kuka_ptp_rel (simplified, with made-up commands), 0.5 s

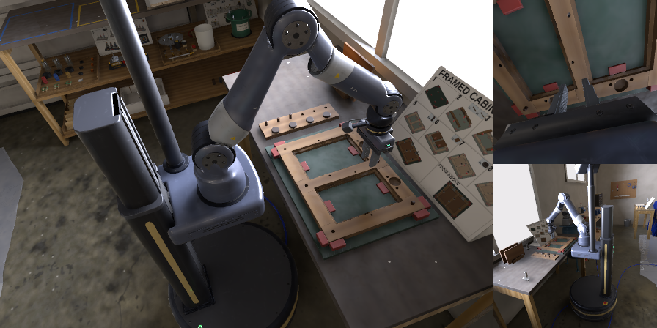R joints 11 40 88 -1 52 -10, 507 -89 84, -1 -1 -100, 1 100 -1, 30. Torso joints 488. Base. Camera 5 -637 846, 14 66 -74, 94 -32 -10

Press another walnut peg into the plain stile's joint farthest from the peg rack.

PTP_REL {A1 -13.02, A2 -4.19, A3 7.58, A4 0.10, A5 -3.34, A6 12.96}
